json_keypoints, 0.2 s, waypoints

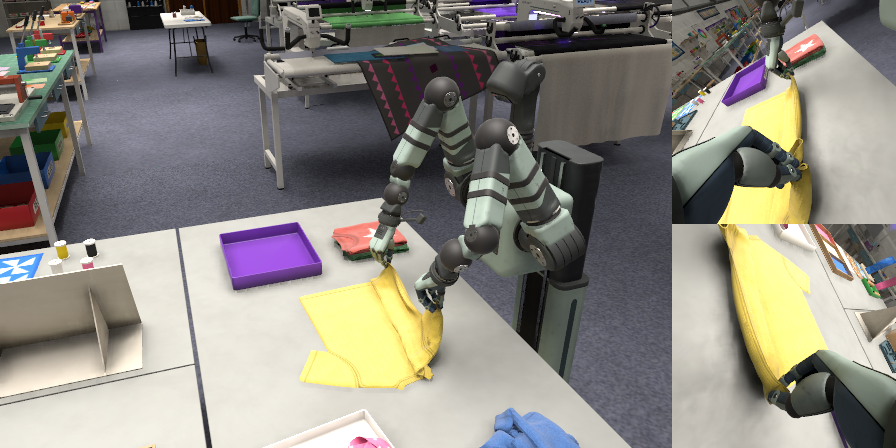R 346 -144 72, -23 -11 -97, 87 42 -26, 0, tips 13 35 104, 15 46 105, 6 38 53, -9 36 47. L 337 151 117, -26 0 -96, -49 86 13, 0, tips 13 -33 106, 19 -43 106, 3 -42 107, -10 -38 102. Base. Camera 896 1185 893, -26 -86 -44, -95 30 -3
{"right": {"points": [373.7, -130.2, 187.5, 337.2, -148.0, 74.1, 354.6, -139.7, 69.0], "thumb": [13.3, 34.5, 103.9], "index": [14.6, 45.8, 105.0], "middle": [5.6, 37.9, 52.9], "ring": [-8.6, 36.0, 47.3]}, "left": {"points": [369.0, 151.1, 233.0, 332.5, 159.7, 118.6, 342.2, 142.4, 115.9], "thumb": [12.9, -32.7, 106.0], "index": [18.9, -43.4, 105.9], "middle": [3.3, -42.2, 107.0], "ring": [-10.4, -37.7, 102.4]}, "base": [0.0, 0.0, 0.000]}

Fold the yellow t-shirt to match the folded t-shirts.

{"right": {"points": [375.8, -127.1, 192.7, 336.1, -148.6, 81.1, 353.0, -139.6, 75.2], "thumb": [14.1, 43.8, 100.7], "index": [15.3, 36.3, 101.4], "middle": [5.5, 37.9, 53.3], "ring": [-8.6, 36.7, 47.8]}, "left": {"points": [368.8, 151.2, 250.4, 328.2, 159.8, 137.4, 337.8, 142.5, 134.3], "thumb": [13.6, -50.4, 100.0], "index": [17.2, -34.4, 102.8], "middle": [3.8, -36.1, 103.8], "ring": [-10.4, -38.4, 102.4]}, "base": [-0.1, 0.0, 0.000]}
